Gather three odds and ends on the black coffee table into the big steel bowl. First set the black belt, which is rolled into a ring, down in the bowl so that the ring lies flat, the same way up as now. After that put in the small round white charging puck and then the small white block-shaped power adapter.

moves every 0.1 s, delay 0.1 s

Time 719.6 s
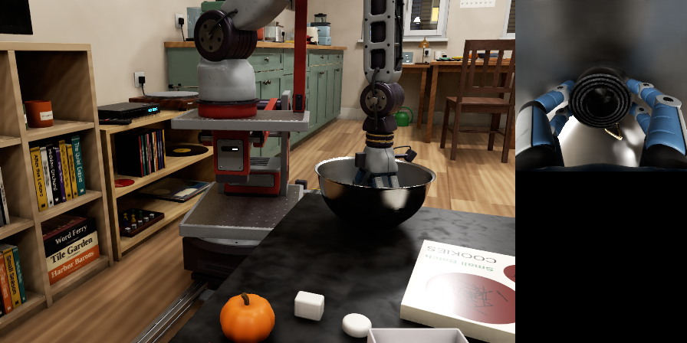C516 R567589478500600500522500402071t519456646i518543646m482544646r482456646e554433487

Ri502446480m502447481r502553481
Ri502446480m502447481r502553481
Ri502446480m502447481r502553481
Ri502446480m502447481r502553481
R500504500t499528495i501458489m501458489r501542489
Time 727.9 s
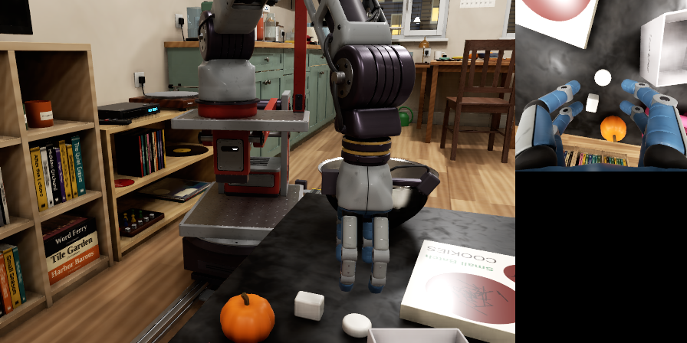C516 R534572378500600501487501401056t519464647i518536647m482536647r482464647e511446445

R501511499t500501500i500498500m500498500r500502500
R501516499t500510498i500486497m500486497r500514497
R501518499499501501500t500502500i500498500m500498500r500502500
R501519499t500507499i500490498m500490498r500510498
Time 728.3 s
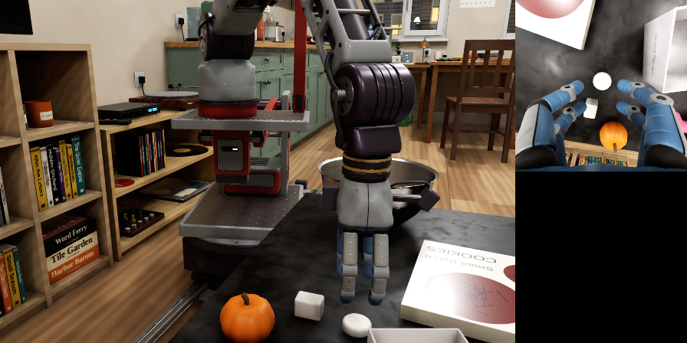C516 R534579378500600500487500401039t519471646i518527645m482527645r482473646e512451443

R501519500500500500500t500497501i500505501m500505501r500495501
R501519500
R500519500
R500517500
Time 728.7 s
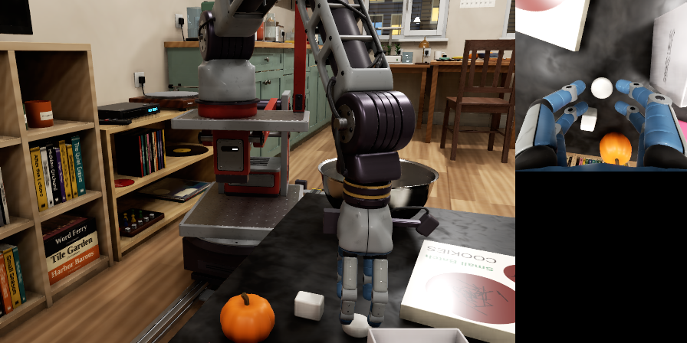C516 R534587378500600500487500401046t519469647i518531646m482531646r482469646e513457441

R500514500t500499500
R500510500
R500507500
R500504500
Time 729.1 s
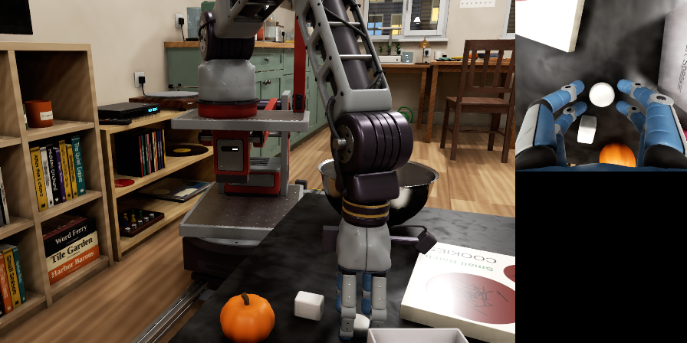C516 R534592378500600500487500401047t519468647i518532646m482532646r482468647e513461440

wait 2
Rt500502500i500499500m500499500r500502500
Rt500505500i500495500m500495500r500505500
Rt500505500
Rt500505500i500495500m500496500r500505500
